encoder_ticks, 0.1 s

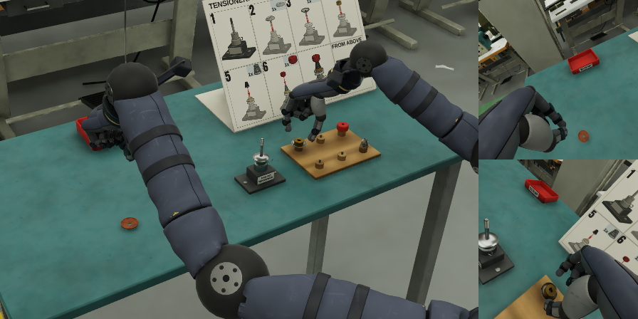R joints 67 17 -33 66 45 -80 14, 722 -137 56, -1 18 -98, 97 24 3, 26, tips 15 18 125, 15 75 125, 6 44 74, -10 40 66, -21 39 59. L joints 89 31 -49 52 61 -82 16, 736 290 183, 1 -17 -98, -100 0 -1, 0, tips 15 -40 124, 18 -51 125, 7 -44 68, -10 -41 61, -22 -40 55. Torso joints 551. Base. Camera -95 804 852, 60 -56 -58, -67 -74 3
2807,2243,1674,2804,2559,1137,2207,26,15,18,125,15,75,125,6,44,74,-10,40,66,-21,39,59,3065,2400,1494,2639,2746,1113,2234,0,15,-40,124,18,-51,125,7,-44,68,-10,-41,61,-22,-40,55,551,0,0,2048

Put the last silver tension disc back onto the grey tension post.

2799,2244,1674,2806,2557,1143,2208,26,15,18,125,15,76,125,6,44,74,-10,40,66,-21,39,60,3065,2400,1494,2639,2746,1113,2234,0,15,-43,122,18,-48,124,7,-44,68,-10,-41,62,-21,-40,55,551,0,0,2048
